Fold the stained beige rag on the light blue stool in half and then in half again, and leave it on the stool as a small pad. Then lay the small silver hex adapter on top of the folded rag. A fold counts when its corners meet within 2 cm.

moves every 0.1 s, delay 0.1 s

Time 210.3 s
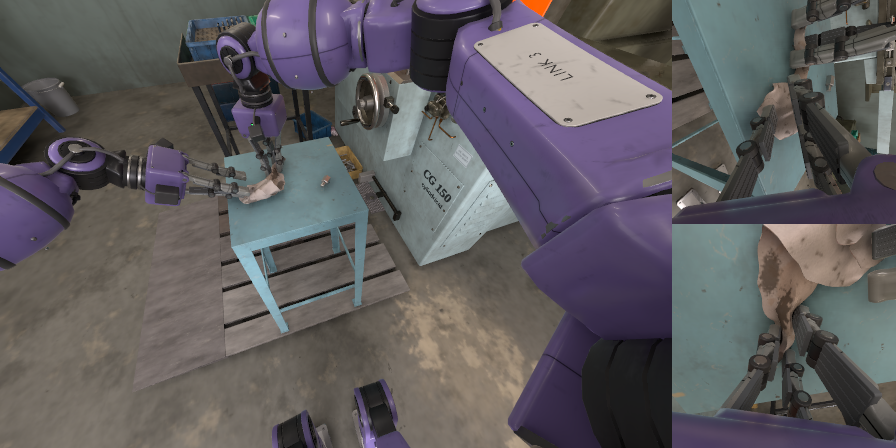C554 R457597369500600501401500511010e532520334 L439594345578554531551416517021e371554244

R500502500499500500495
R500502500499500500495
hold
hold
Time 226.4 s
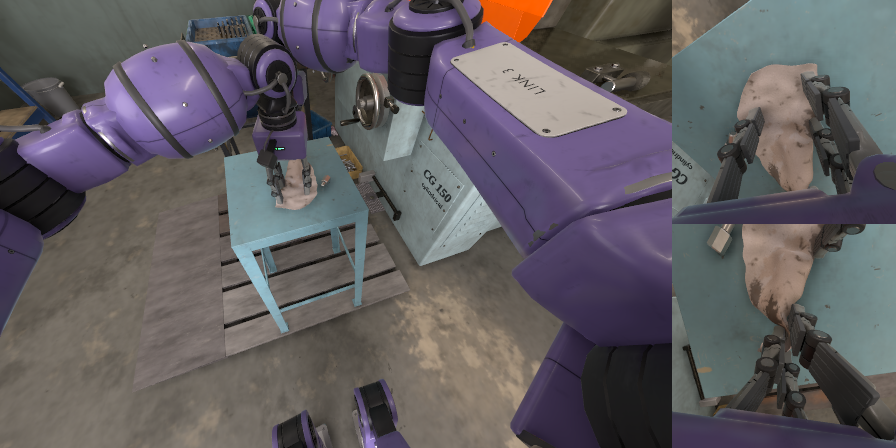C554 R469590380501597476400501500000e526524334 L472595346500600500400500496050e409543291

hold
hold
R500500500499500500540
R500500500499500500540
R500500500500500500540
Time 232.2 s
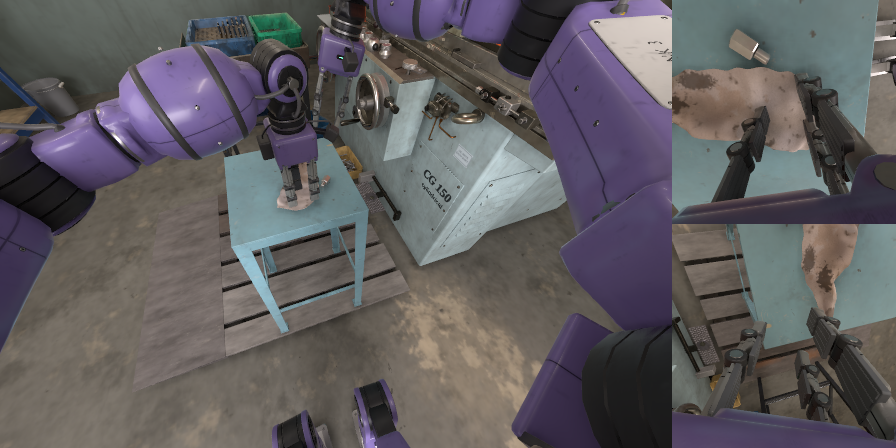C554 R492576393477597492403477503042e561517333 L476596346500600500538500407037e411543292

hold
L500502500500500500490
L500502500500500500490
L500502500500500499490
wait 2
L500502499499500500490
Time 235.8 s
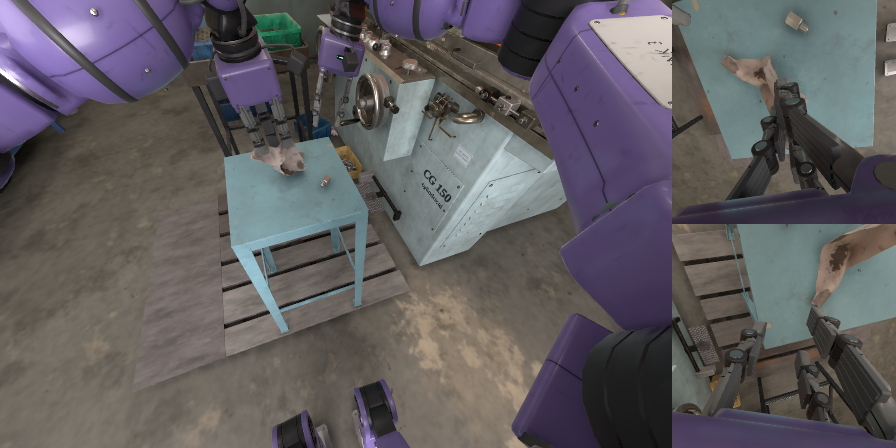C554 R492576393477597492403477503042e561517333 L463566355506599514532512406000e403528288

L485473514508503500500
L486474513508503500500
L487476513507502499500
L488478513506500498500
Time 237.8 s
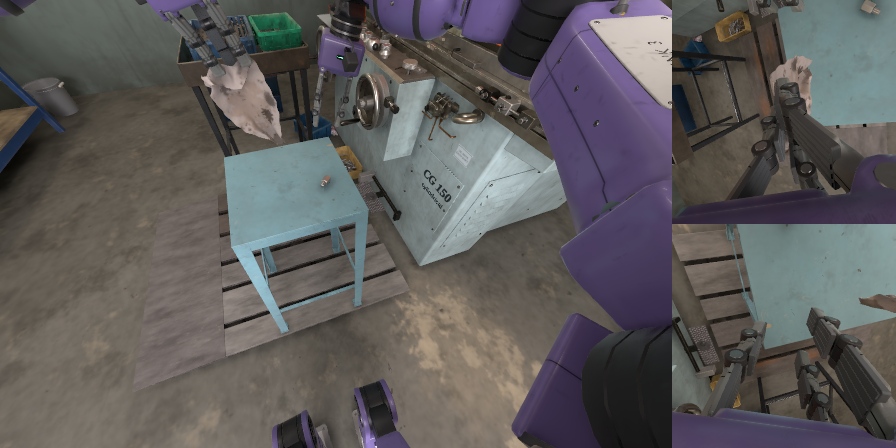C554 R492576393477597492403477503042e561517333 L448538372512591540531535412000e398518284

hold
hold
hold
hold
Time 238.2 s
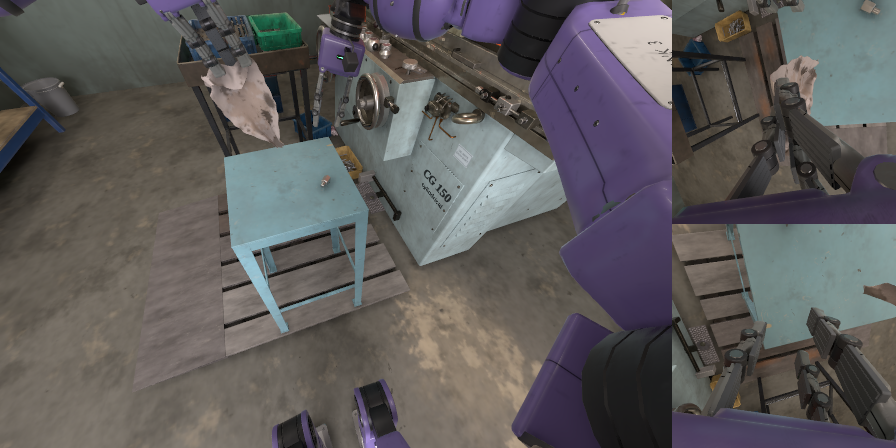C554 R492576393477597492403477503042e561517333 L448538372512591540531535411000e398518284

hold
hold
hold
hold
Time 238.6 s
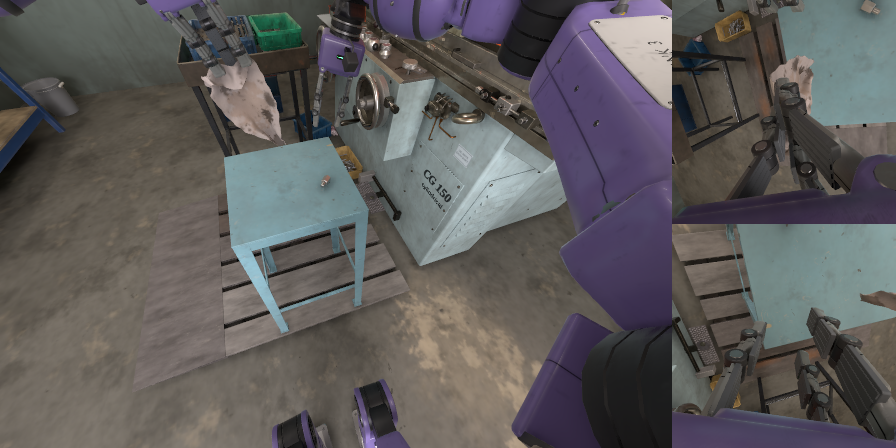C554 R492576393477597492403477503042e561517333 L448538372512591540531535411000e398518284

hold
hold
hold
hold
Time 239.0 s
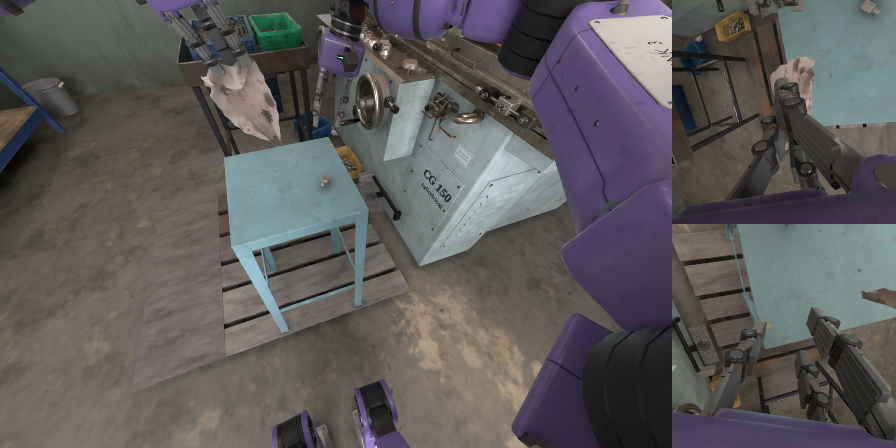C554 R492576393477597492403477503042e561517333 L448538372512591540531535411000e398518284

hold
hold
L500502499
L498512496498500501500
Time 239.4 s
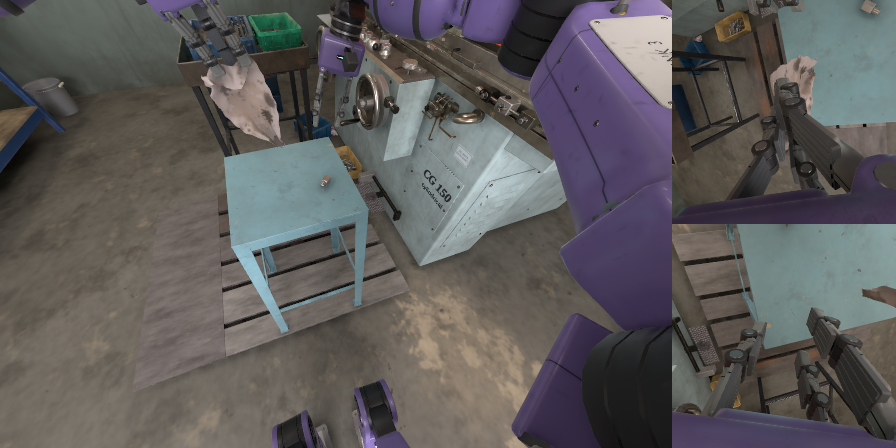C554 R492576393477597492403477503042e561517333 L448539371512591540531535411000e397518284

L496523492497500502500
L496529488496500502500
L498530485495500502500
L502529483495500502500
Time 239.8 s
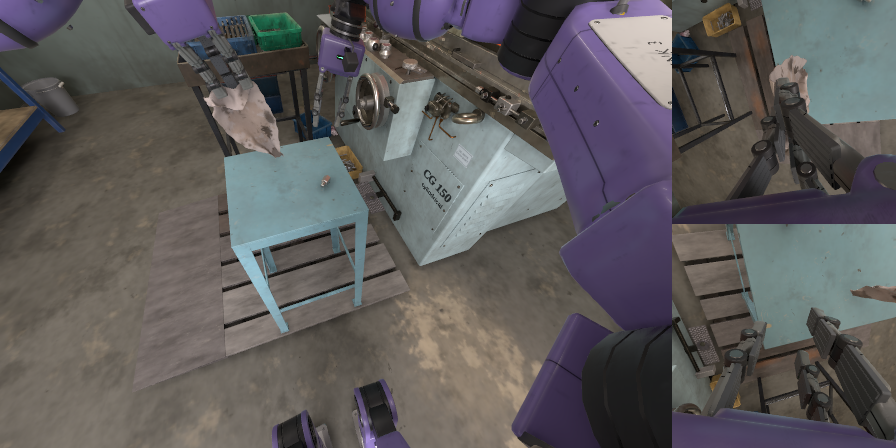C554 R492576393477597492403477503042e561517333 L447550367509593535530531410000e395523282

L506527481495500502500
L508525480495500501500
L508525479495500501500
L509525479495500502500
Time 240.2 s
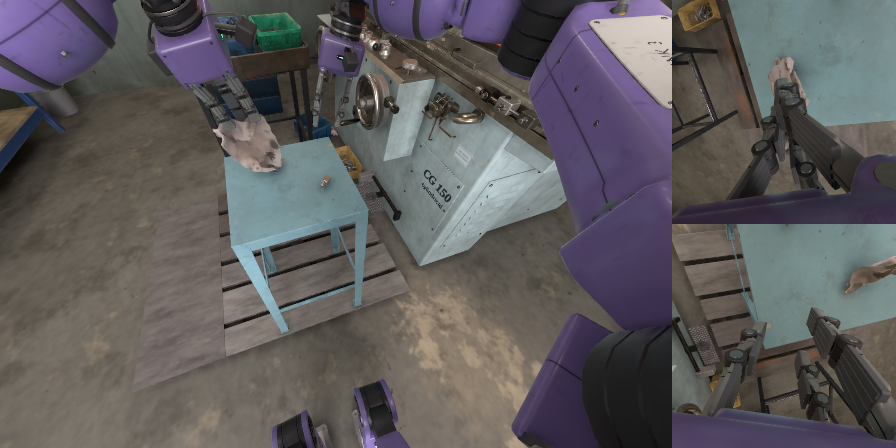C554 R492576393477597492403477503042e561517333 L450561358506596528529525408000e392528280

L509525479494500502500
L510523479493500501500
L510523480493500501500
L510522480493500501500
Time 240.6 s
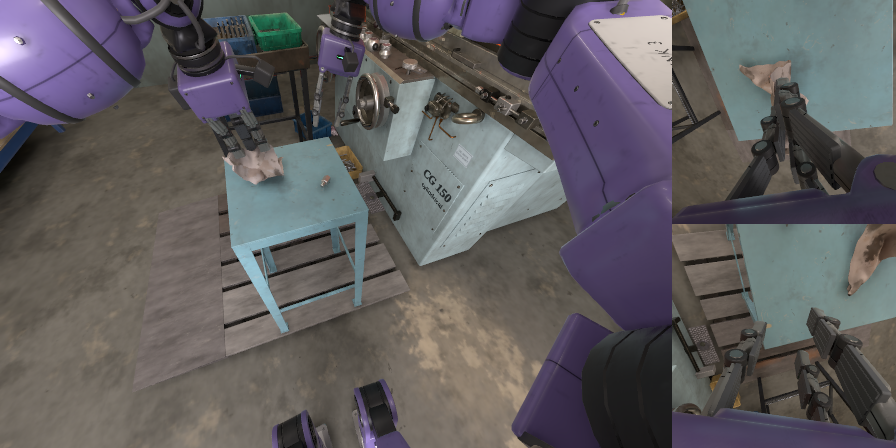C554 R492576393477597492403477503042e561517333 L454572349504598520529518406000e392532280

L510522479492500501500
L510521480491500501500
L510521481491501501500e505505504
L509518482492501501500
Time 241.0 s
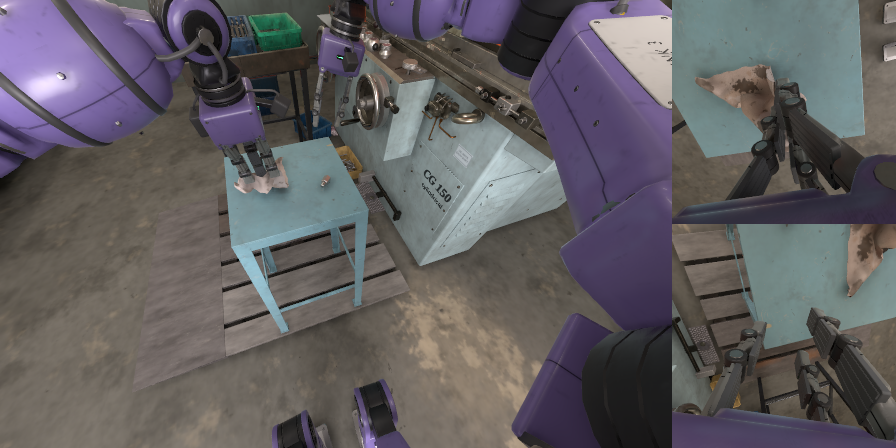C554 R492576393477597492403477503042e561517333 L458582340502600507528506404000e394536281

L508515484493500501500
L508514485493500500500
L507513488493500500500
L504508493495500500500
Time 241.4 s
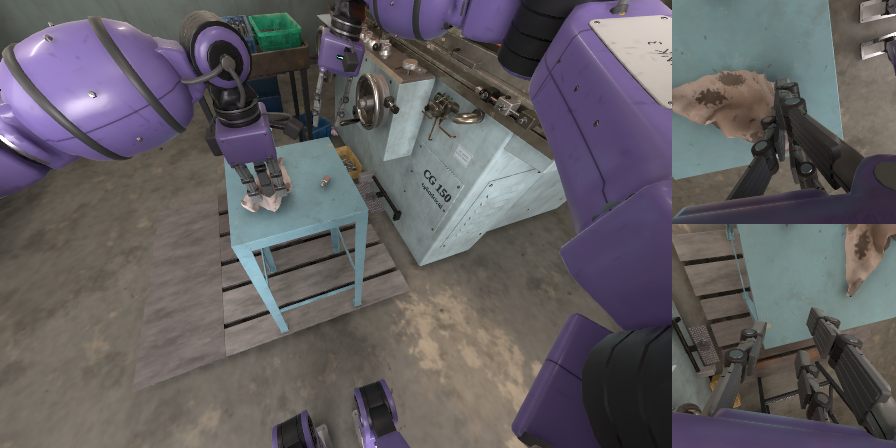C554 R492576393477597492403477503042e561517333 L462588333502600496528496404000e396538283

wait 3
L500500500
hold
hold
L500504499501500500500
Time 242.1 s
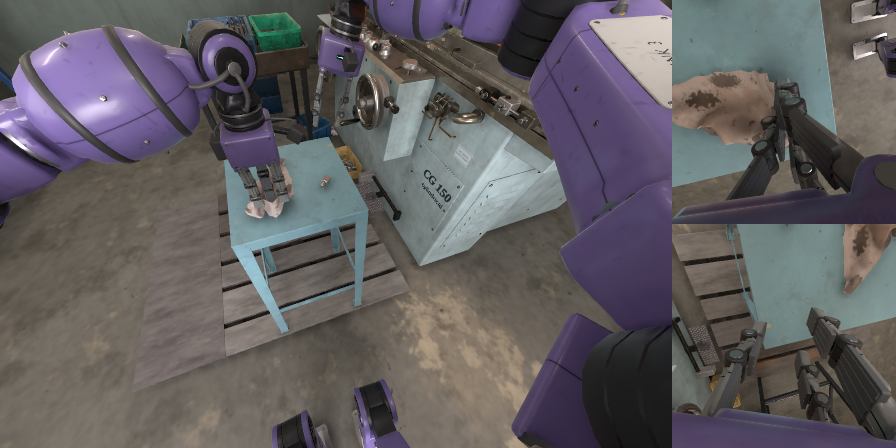C554 R492576393477597492403477503042e561517333 L462588333502600495528495404000e396539283

L500509498
L500511498501500501500
L501510499502500501500
L501509498
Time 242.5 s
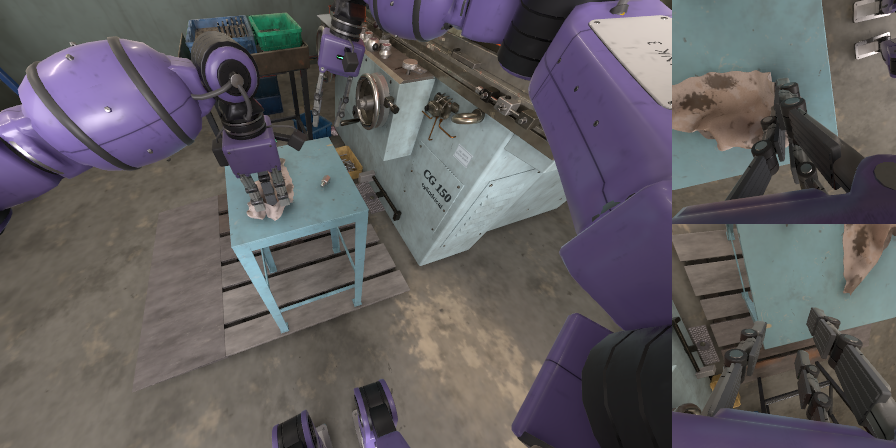C554 R492576393477597492403477503042e561517333 L462592332501600497528497404000e396541282

L500507497502500500500
L501506497
L501506498501500501500
L501504499501500501500
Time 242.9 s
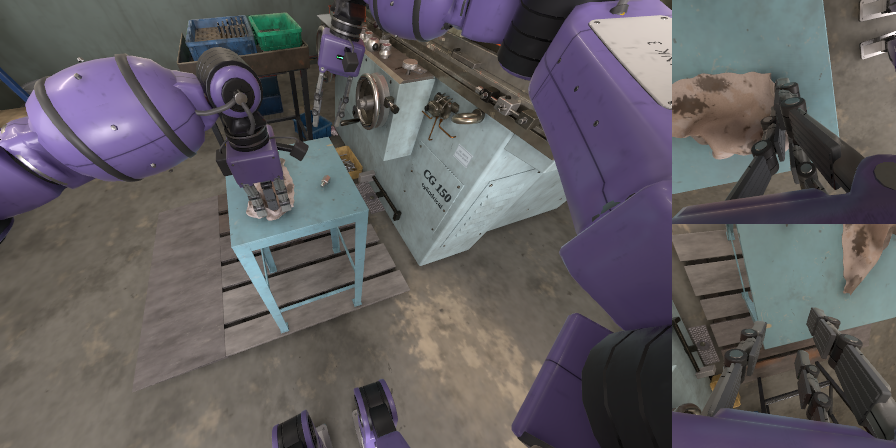C554 R492576393477597492403477503042e561517333 L462595331501600499528499404000e395542281

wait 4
L500500500500500500540
L500500500500500500540
L500500500500500500540
L500500500500500500540
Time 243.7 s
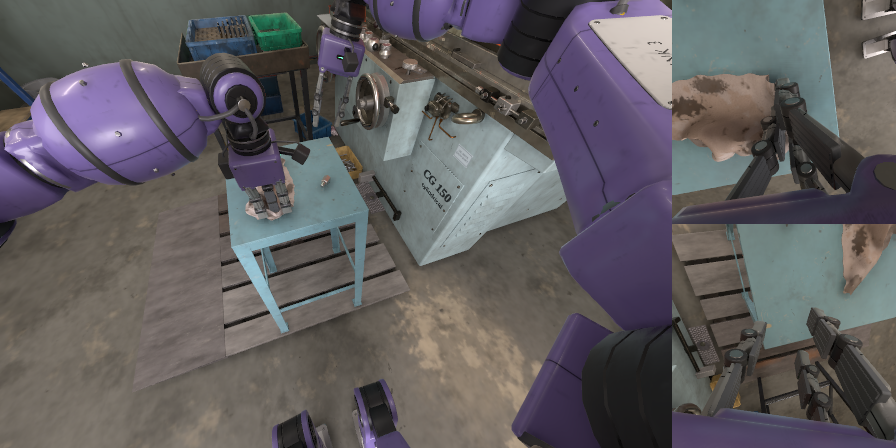C554 R492576393477597492403477503042e561517333 L463596331500600500528500404000e395543281

L500500500500500500540
L500500500500500500536
hold
hold
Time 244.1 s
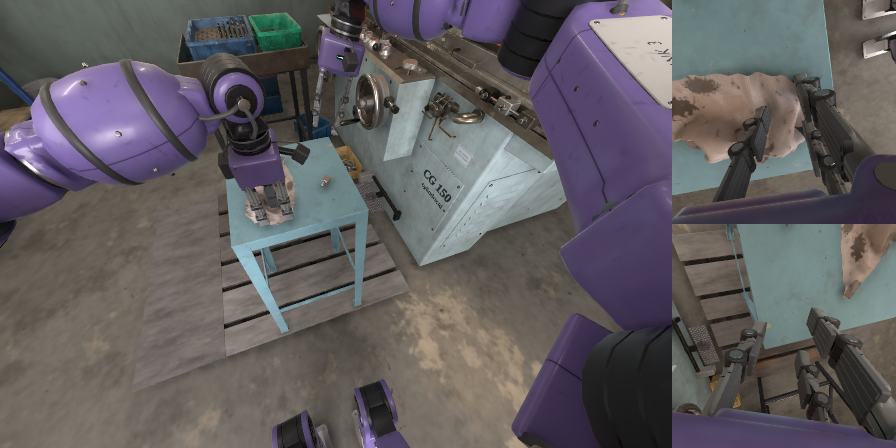C554 R492576393477597492403477503042e561517333 L463596331500600500528500404044e395543281

hold
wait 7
L500490500500500500516
L500482500
L499481500500501500500
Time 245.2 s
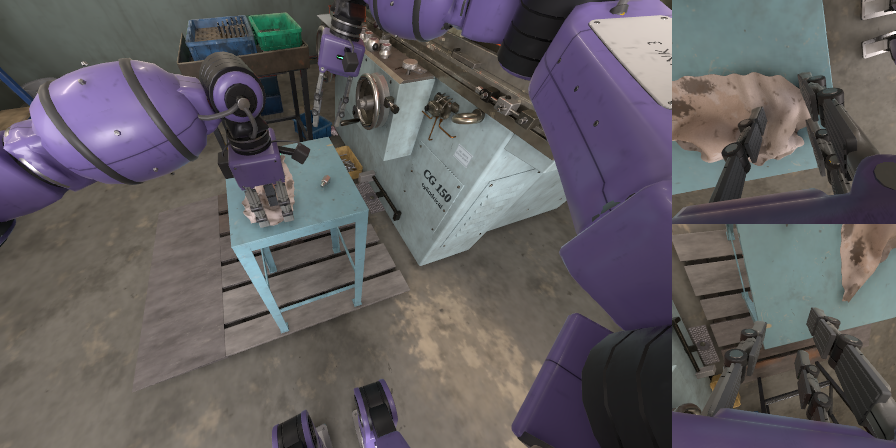C554 R492576393477597492403477503042e561517333 L463593331500600500528500404044e395541282

L498485500500504500500
L499490500500509500500
R499500500 L499494500500514500500
R496500497501500499500 L499495500500517500500
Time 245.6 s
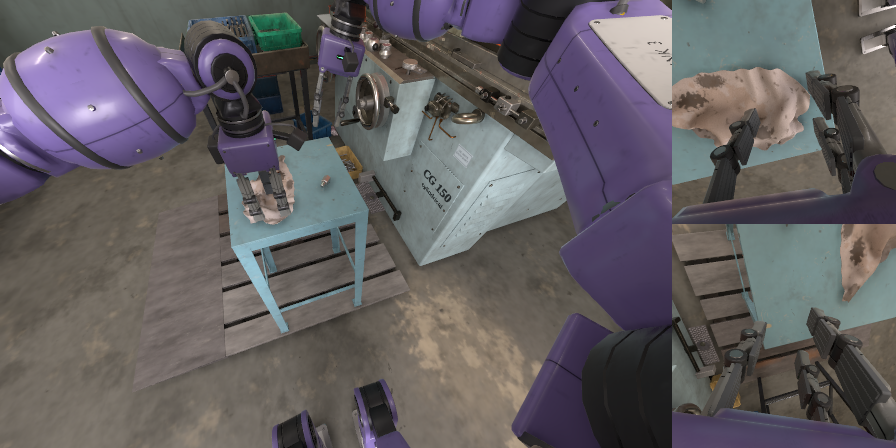C554 R492576393477597492403477503042e560517333 L462587331500600500518500402060e395538282

R491500494501500498500 L499495500500518500500
R489500493500500497500 L498496500500518500500
R489500494500500497500 L498496500500518500500
R490500494500500498500 L498496501500518500500
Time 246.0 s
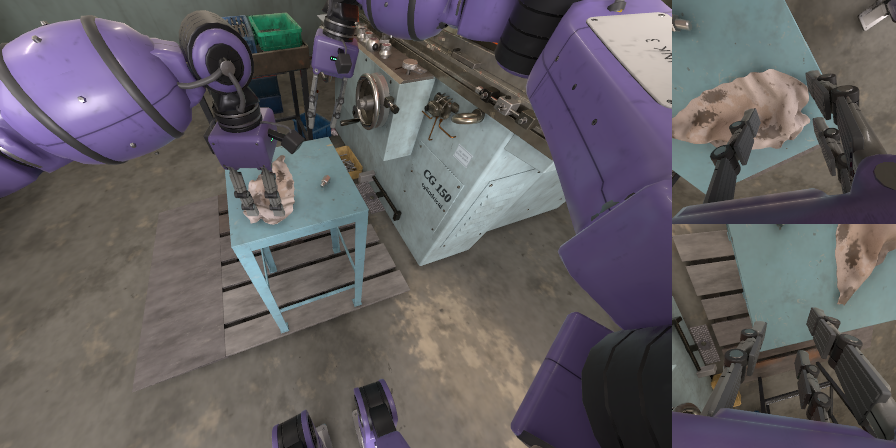C554 R488576390480598492402480502042e558516333 L461585331500600500491500400060e394537282

R490500493500500498500 L499496500500518500500
R489500493500500497500 L498496500500518500500
R489500493501500497500 L498496500500518500500
R489500494501500498500 L498497500500517500500
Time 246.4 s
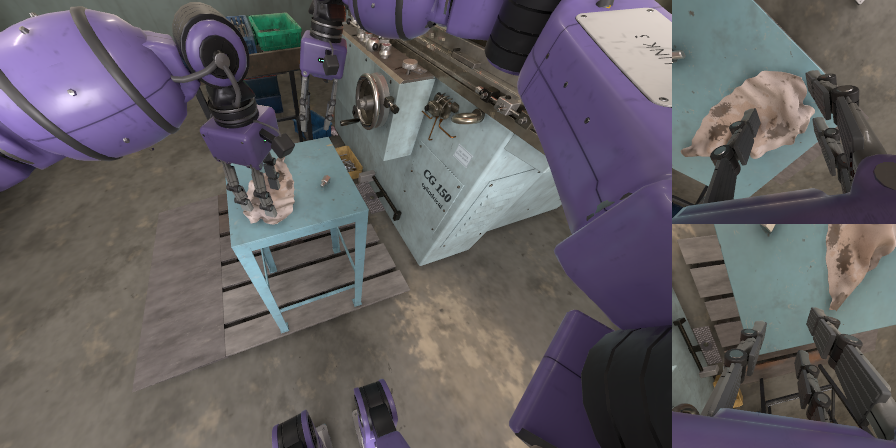C554 R483576387484598493401484502042e555515334 L461583331500600500464500407060e394536281

R489500494500500498500 L499497500500517500500
R489500493500500497500 L499497500500518500500
R489500493500500497500 L498498500500518501500
R489501493500500498500 L498498500501518501500
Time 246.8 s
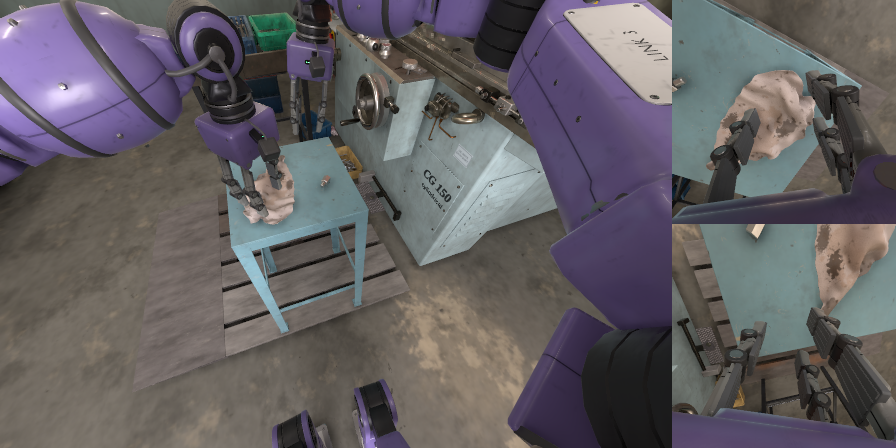C554 R478576384488599494401488502042e551515334 L460582331500600500437500422060e393535281

R490501494500500498500e492495499 L499498500501518500500
R490501494500500498500 L499499500501518500500
R488501493501500498500 L499499499501518501500
R488503492501500497500 L498499499501518501500
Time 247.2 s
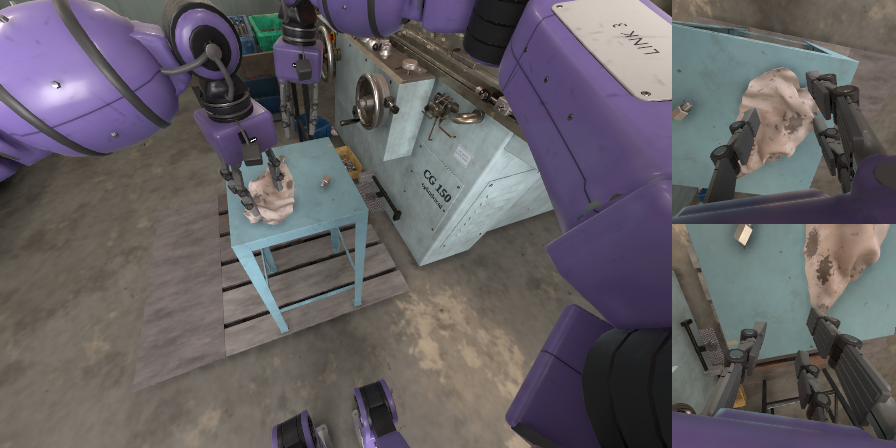C554 R473576381491599494400491502042e546513334 L459582331499600502418501442060e393534280

R487503492500500497500 L498499500501517500500
R486504492500500498500 L498500499500517500500
R486505492500500498500 L498500499500518501500
R487505492500500498500 L499500499501518501500
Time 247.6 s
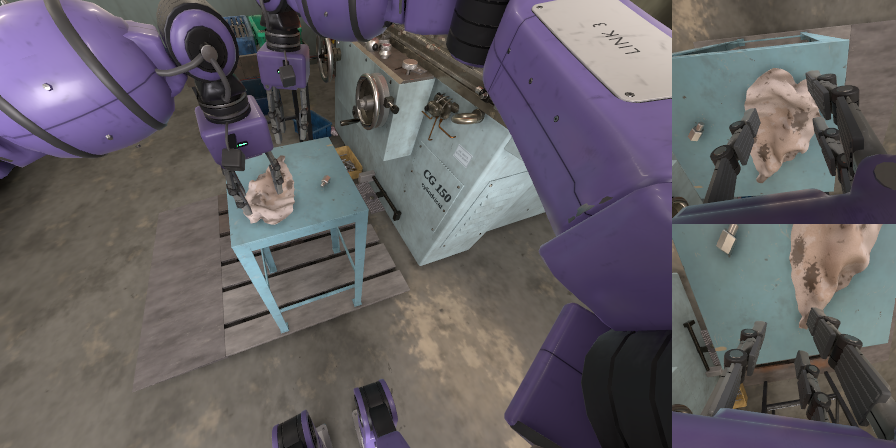C554 R468578378494600495400495502042e541514334 L459582331500600503407501463060e392534280

R487505492500500498500 L499499500501518500500
R486506491501500498500 L498499500501518500500
R486506491501500498500 L498500499501517500500
R487506492500500498500 L499500499501513501500
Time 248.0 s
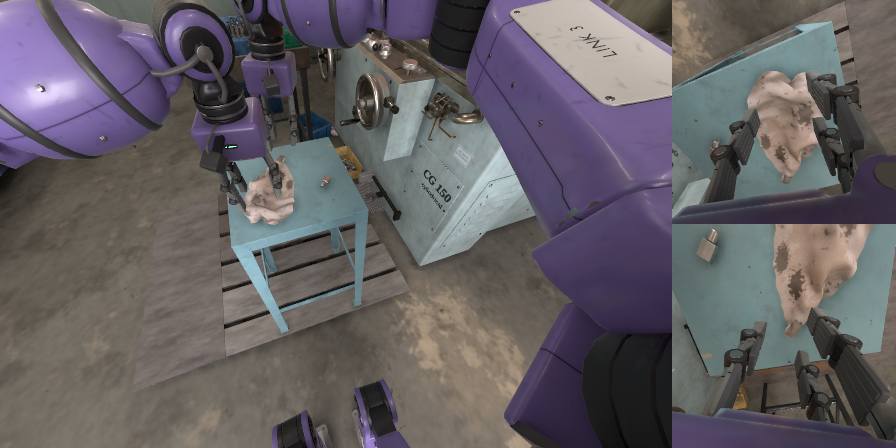C554 R461581374498600495400498502042e535514334 L458581330500600505400501493060e391534278

R489505493500500498500 L500500499500510501500
R493503496 L500500500
L500500500500501500500
R500500500
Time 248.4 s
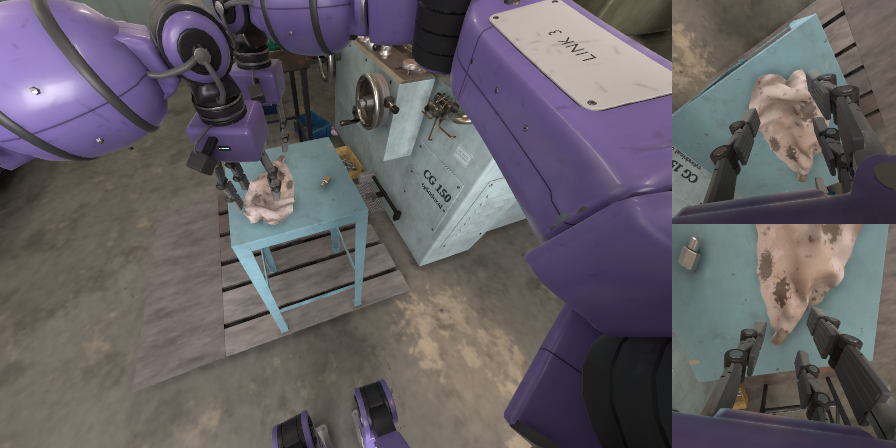C554 R458582372500600495400500502042e532515334 L458581330500600505400500502060e391534278

hold
R500501500500500500504
L500501499501495499500
R500500500 L500501498503490498500
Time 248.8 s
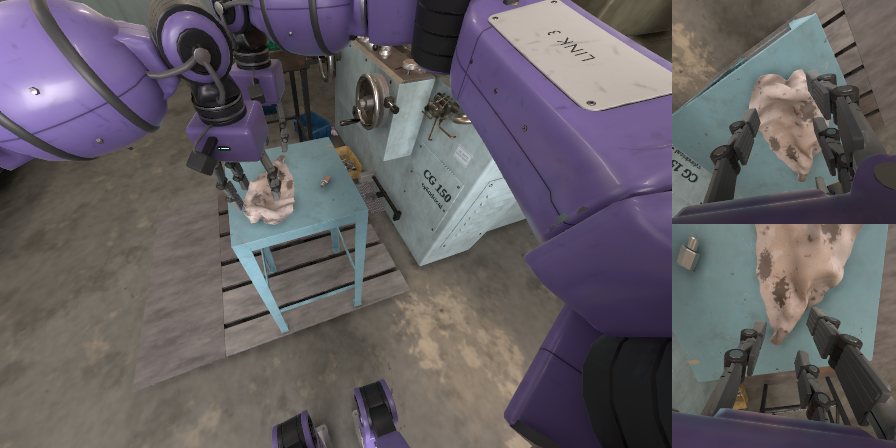C554 R458582372500600495400500502042e532515334 L458581330500600506400500499060e390534278

L500501497504486497500
L499501496504484497500
L499501496504483497500
L500501496504483497500e493499493
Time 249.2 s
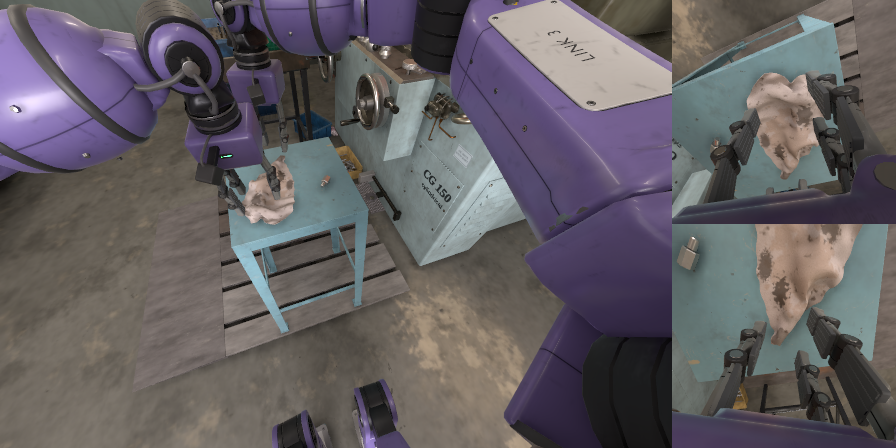C554 R458582372500600495400500502043e532515334 L458582328502599512403505476060e387535275

L500502496504483497500
L500501497504483497500
L500501498504483497500
L500502498504483497500
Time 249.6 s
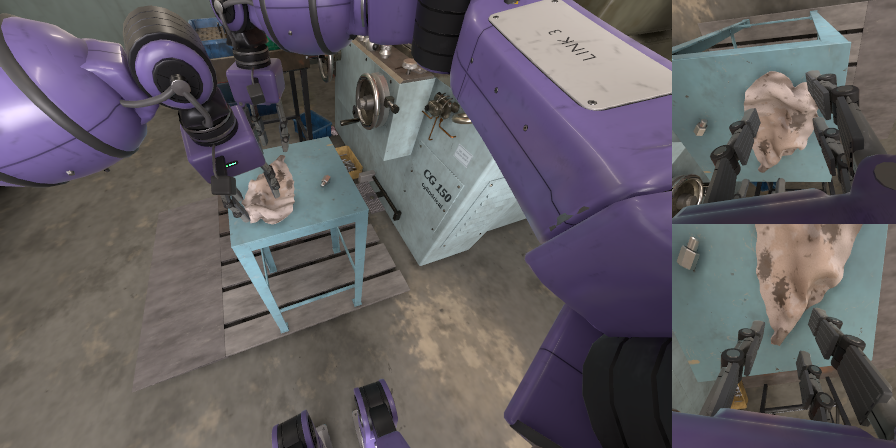C554 R458582372500600495400500502046e532515334 L458582327503598519413512453060e385535272

L500502499504483497500
L500501500504483497500
L500502501502483497500
L500502501500483497500
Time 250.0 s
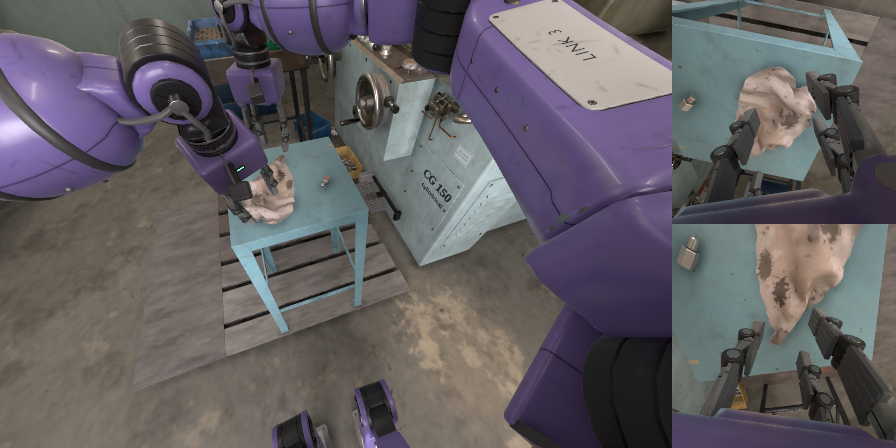C554 R458582372500600495400500502046e532515334 L457583327501597525429518432060e384537271

L500502502499483496500
L500502503499483496500
L500502504499483496500
L501502505499483496500
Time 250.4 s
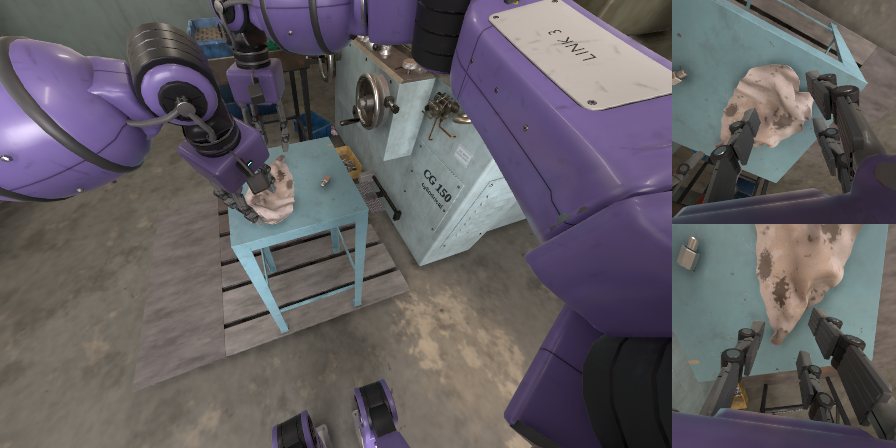C554 R458582372500600495400500502046e532515334 L457584328501597524450521416060e385539272

L501502505499483496500
R500502500 L500502505500483496500
R499512501502501500500 L500502505500483496500
R497523501504502500500 L500503504499483496500
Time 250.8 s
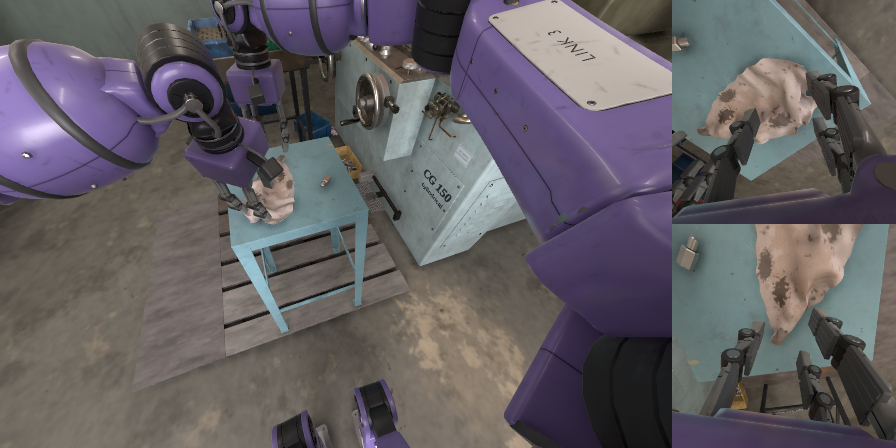C554 R458585372500600497400500503046e532516334 L458585331501597523479522405060e387541274

R497526501504502500500 L500503504499484496500
R498521501 L500504504499486496500
R499515500 L500510505499492498500
R500510500 L501516506498497500500
